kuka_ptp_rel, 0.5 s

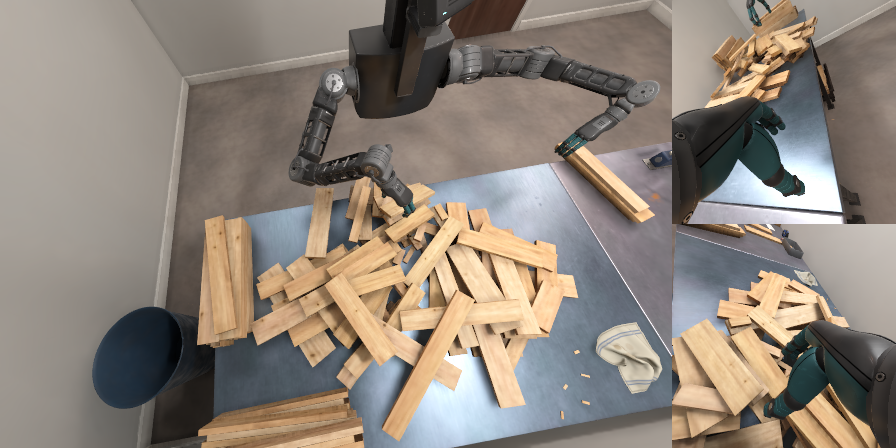R joints 50 33 -34 116 66 -98 12, 478 -104 1032, -11 -2 -99, 67 73 -9, 80, tips 15 0 124, 21 95 127, 4 94 125, -12 95 122. L joints -38 75 53 75 112 -102 -87, 335 650 977, -1 0 -100, -38 93 0, 83, tips 15 2 124, 21 -96 126, 4 -96 125, -13 -96 122. Torso joints 305. Base. Camera 857 -339 1809, -40 1 -92, 17 98 -6

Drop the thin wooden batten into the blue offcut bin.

R: PTP_REL {A1 -9.12, A2 8.32, A3 5.75, A4 0.66, A5 12.13, A6 1.94, A7 -20.16}
R: GRIP(66.8)
R: SET_thumb({thumb_x 0.0, thumb_y 6.2, thumb_z 0.7})
R: SET_index({index_x 0.0, index_y -4.6, index_z 0.0})
R: SET_middle({middle_x 0.0, middle_y -2.1, middle_z 0.0})
R: SET_ring({ring_x 0.0, ring_y -1.6, ring_z 0.0})
L: PTP_REL {A1 -0.04, A2 -0.18, A3 0.14, A4 0.17, A5 -0.12, A6 -0.09, A7 0.07}
L: GRIP(83.5)
